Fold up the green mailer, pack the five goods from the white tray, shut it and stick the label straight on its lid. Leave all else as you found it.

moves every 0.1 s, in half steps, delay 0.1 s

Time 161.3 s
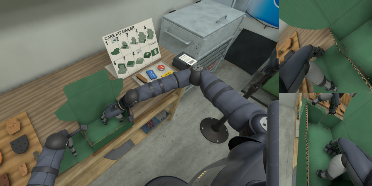C551 R472686348498600500401498488060t515508624i521583626m504583625r488583622l473585609e571617372 L424685315508599490562487423096t515512623i521394624m504391625r488393622l472395602e436629221

Rt500503500 L514504482498494498500m501504501
L514504484498494500500i501501500
Rt499504500 L514504484498494500500m501505502e499496487
Rt499505500 L509506488i500501501e498494491
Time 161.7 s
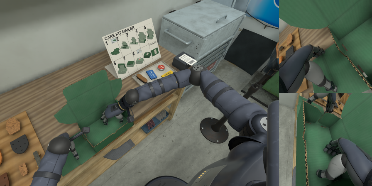C551 R472686348498600500401498488060t516508624i521583626m504583625r488583622l473585609e571617372 L427685312508599490565487425096t515512623i521394624m504391624r488393622l472395602e436629217

Li500500501m500506502
R500512502t499506500 L498500502498500498500m500507501
R500518502 L492492507m500508501
R500526502t499507500 L495476495502504500500m500507501
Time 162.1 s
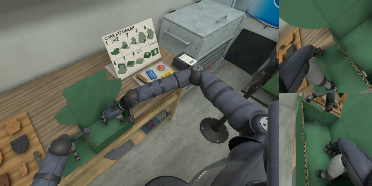C551 R472686348498600500401498488060t516508624i521583626m504583625r488583622l473585609e571617372 L427684311508599490566487426096t515512623i521395625m504393625r488393622l472395602e436628216

R502534502t499508500 L503460474509506506500m500505501
R504536503t499510501 L510444451514508509500m499503500
L514434435516510512500m500497499
Rt499511500 L513440439516510512500m500496499
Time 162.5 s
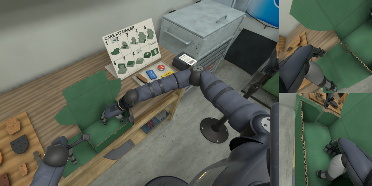C551 R471686348499600500401499488061t515507624i521582626m504583625r488583622l473585609e570617372 L429674303502600498563497422096t515512623i521395625m504398626r488393622l472395602e436625207

Rt499512500 L510454453512508511500
Rt499513500 L505472475507506506500m500498500
Rt499514500i500501499 L499490494
hold
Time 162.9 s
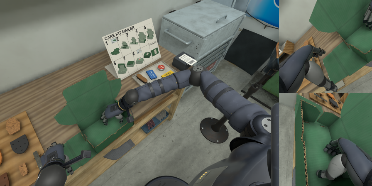C551 R472686348499600500401499488061t515507624i521583626m504583625r488583622l473585609e570617372 L431664294495600506558508419096t515512623i521395625m504394625r488393622l472395602e438619191

Rt499515500
Rm501499500
Rt499516500i500499501
hold
Rt499517499 L493506505
Rm500499501
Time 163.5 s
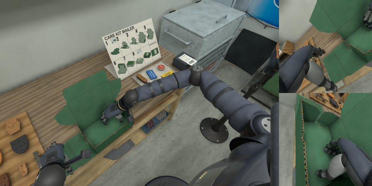C551 R472686348499600500401499488060t515508625i521583625m505583625r488583622l473585609e570617372 L431664294496600506558508419096t515512623i521395625m504394625r488393622l472395602e438619191

Rt499518499
hold
Rm499500500
Rt499519498
hold
Rt499519498
Rt499520498
hold
Ri500499499
Rt500521498i500498499
R499536504
Rt500521498i500500501
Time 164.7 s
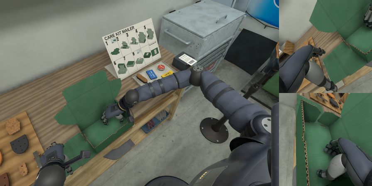C551 R472686348499600500401499488059t515509624i521582625m504584625r488583622l473585609e570617372 L431664294496600506558508419096t515512623i521395625m504394625r488393622l472395602e438619191

Ri500501501
Rt500522498
hold
Rm500499501
Ri500502500
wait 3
Rt501519499i500499500
Rm500499500
Rt502517499
hold
Rt502515499
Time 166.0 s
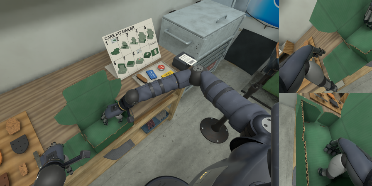C551 R472686348499600500401499488054t514514624i521583625m504583625r488583622l473585609e570617372 L431664294496600506558508419096t515512623i521395625m504394625r488393622l472395602e438619191

hold
Rt502514499
Rt502513499
hold
Rt502512499
hold
Rt502511499
Rm500501500
Rt503511500
Rt503510500i500501500
hold
Rt503509500
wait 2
Rt503508501
Rm500501501
hold
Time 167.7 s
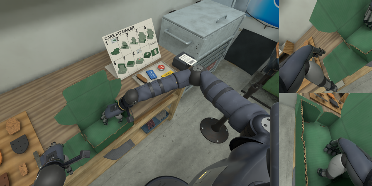C551 R472686348499600500401499488055t515513624i521583625m504583625r488583622l473585609e570617372 L431665294496600506558507419096t515512623i521395625m504394625r488393622l472395602e438619191

Rt502507500
hold
Rm500501500
Rt502507500
hold
Rt502506500
L495504503
L502508492506500501500
Rt502506500 L513516478514500503500
Rt502506500m500501500 L523524460523498507500
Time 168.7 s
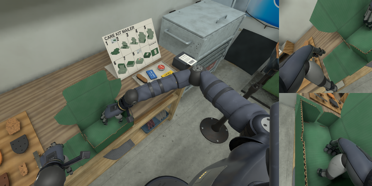C551 R471686348499600500401499488056t515512624i521583625m504583625r488583622l473585609e570617372 L431665293495600508558509419096t515512623i521395625m504394625r488393622l472395602e439619189

L529528449531498509500
Rt502505501 L532530447533498509500
L531532451531500509500
L524536462527500510500
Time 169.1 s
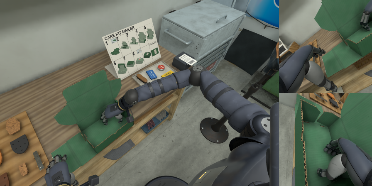C551 R471686348499600500401499488056t515512624i521583625m504583625r488583622l473585609e570617372 L437670283488595528558530424096t515512623i521396625m504394625r488393622l472395602e446615173

L514544472524500513500
L507550479523500519500
Rt502504501 L502558482524502523500
Rm500499500 L499564485526502524500
